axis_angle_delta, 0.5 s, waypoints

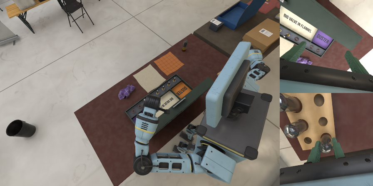R 3 -826 862, 0 0 -100, 94 -34 0, 31. L 397 170 1201, 0 0 -100, 0 100 0, 110. Base. Camera 265 395 2036, 31 -34 -89, -84 -54 -9

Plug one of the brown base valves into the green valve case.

right position: 0.0 0.0 1.2; gripper: 2.4
base: 0.0 0.0 0.0
